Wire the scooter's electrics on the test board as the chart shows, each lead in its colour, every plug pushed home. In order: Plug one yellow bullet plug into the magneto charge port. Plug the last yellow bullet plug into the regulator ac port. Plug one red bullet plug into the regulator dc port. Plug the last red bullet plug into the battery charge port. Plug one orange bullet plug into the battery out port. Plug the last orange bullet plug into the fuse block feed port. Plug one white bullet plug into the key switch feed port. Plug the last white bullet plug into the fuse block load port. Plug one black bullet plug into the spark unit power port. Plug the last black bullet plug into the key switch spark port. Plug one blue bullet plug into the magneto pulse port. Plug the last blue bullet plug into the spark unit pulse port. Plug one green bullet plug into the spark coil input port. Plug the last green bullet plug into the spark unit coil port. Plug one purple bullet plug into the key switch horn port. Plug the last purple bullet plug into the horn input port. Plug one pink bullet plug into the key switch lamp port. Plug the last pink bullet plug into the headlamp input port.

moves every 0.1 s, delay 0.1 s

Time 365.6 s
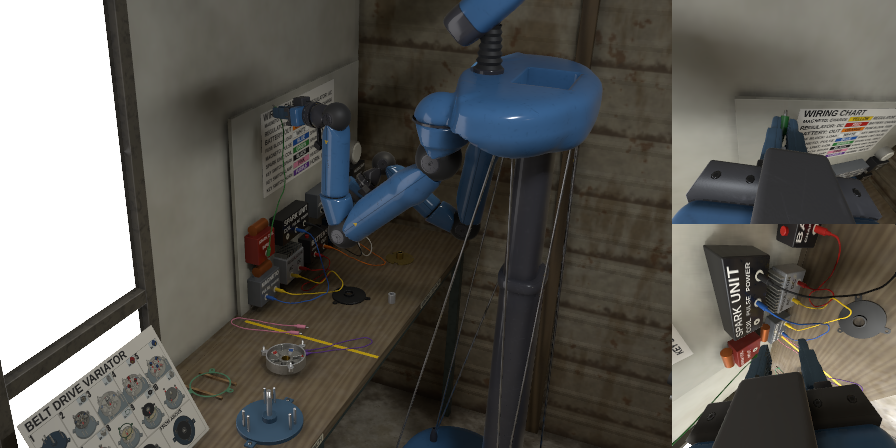C524 R499749816433574488574567500040e602748797 L459649775428514568569500572011e507720732

R499500496486508503500 L505494511500496499500
R498500496487509503500 L504494511500496499500
R498500496487509503500 L504495511499496499500
R498501496487509502500 L505495512499496500500
R499501497486509501500 L505495512499496500500
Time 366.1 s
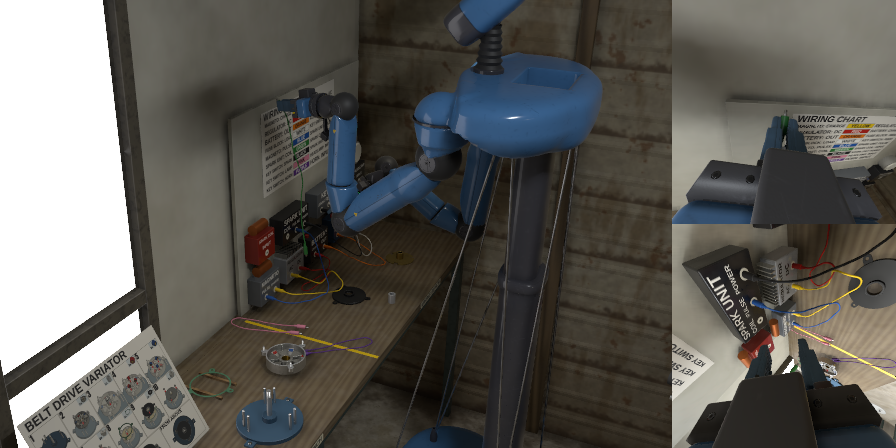C524 R498750813428566482569567470040e606748796 L461646781424517562563500578011e510716743

R499501497486508499500 L505496512499496499500
R499502496486507498500 L506496512499496499500
R499502496486507499500 L506496512499496499500
R499501496485508499500 L505496511499496499500
R499501496486508499500 L506496511499496499500
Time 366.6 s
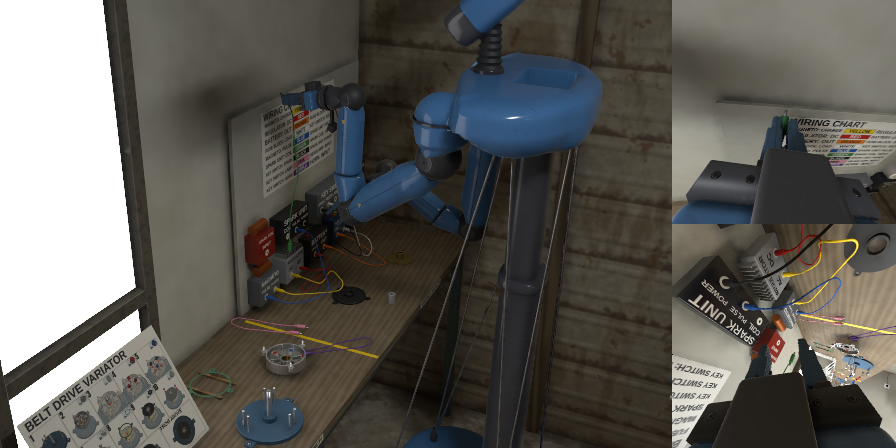C524 R497751812426562475563553444040e607748796 L464644788419519556557500582011e515712752

R499502497486508499500 L506496511499496498500
R498502497486507499500 L506497511499496498500
R498501496486507498500 L506497512499497499500
R498501496485507498500 L505498512500497499500
R498502497485507498500 L505498512500496499500
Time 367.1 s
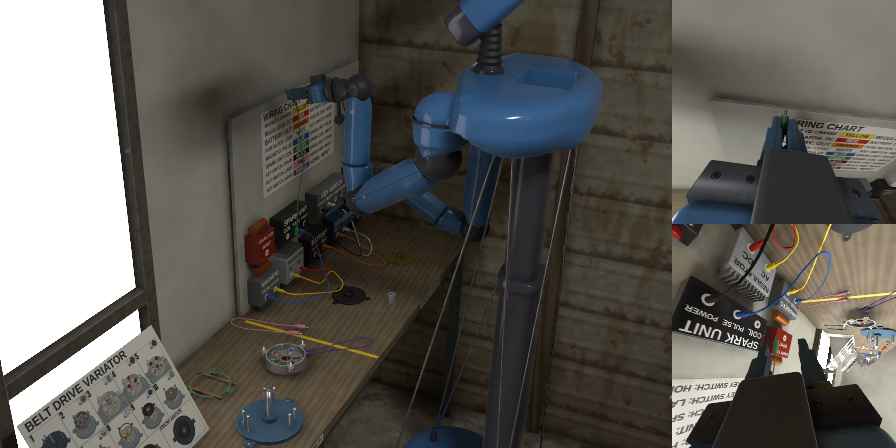C524 R497752809424557470555533423040e608748795 L467643795416522550551500586011e521709759

R498502497485507497500 L506498512499496499500
R498501496486506498500 L506499512499497498500
R498501497487505498500 L506499511499497498500
R498502498489505498500 L505499509499497499500
R498501498492504499500 L503500506
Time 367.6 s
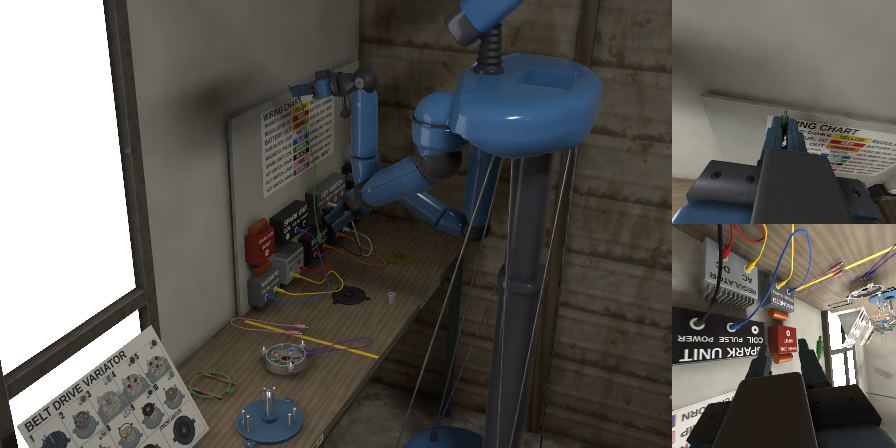C524 R495753808422552464546507411040e609748795 L470642801414526544545500589011e527706765

R499501498494502499500 L502500504500499500500
R500500499 L501500502
R500499500499500500500
hold
hold
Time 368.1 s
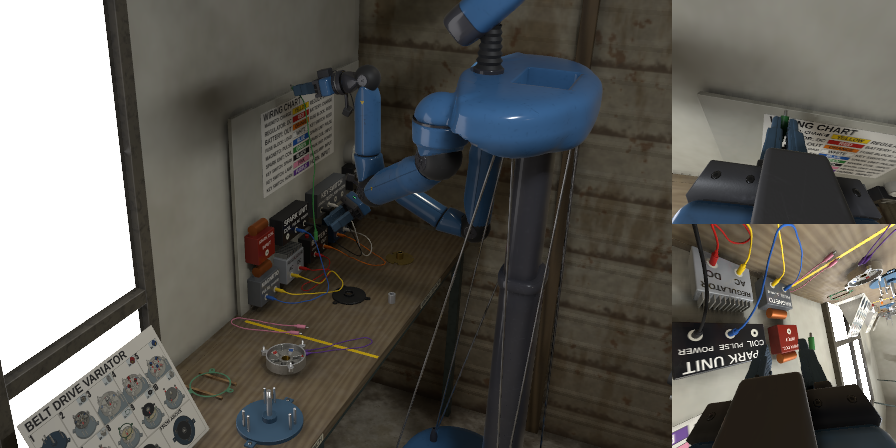C524 R495753807422550463543500410040e609748795 L470642803413526542544500590011e528706766

hold
hold
hold
hold
hold
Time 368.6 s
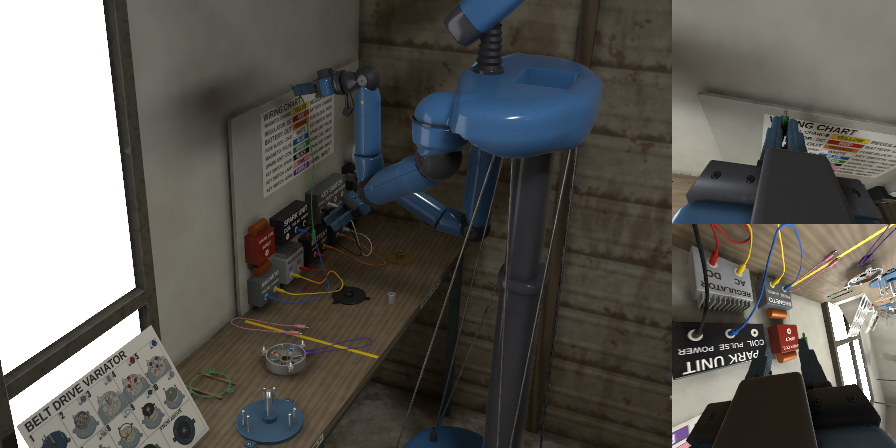C524 R495753808422550463543500410040e609748795 L471642803413526542544500590011e528706766

hold
hold
hold
hold
hold
